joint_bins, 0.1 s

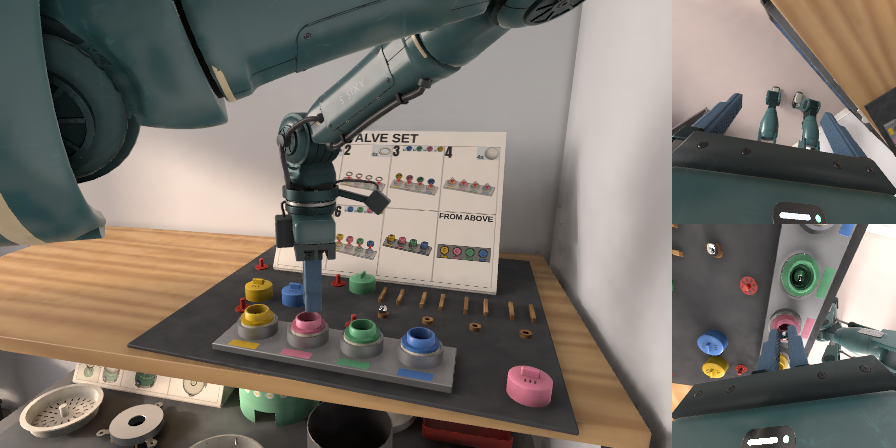R joints 23 110 -46 128 -88 62 -56, 275 -426 895, 0 1 -100, -99 13 0, 13. L joints 98 37 -79 111 -78 103 -105, 398 124 1057, 0 0 -100, 0 -100 0, 110. Torso joints 380. Base. Camera -245 -308 1141, 93 -27 -26, -28 -96 -1

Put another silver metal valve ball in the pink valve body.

127 126 128 128 126 127 130 22 128 128 128 128 128 128 128 255 128 128 128 128
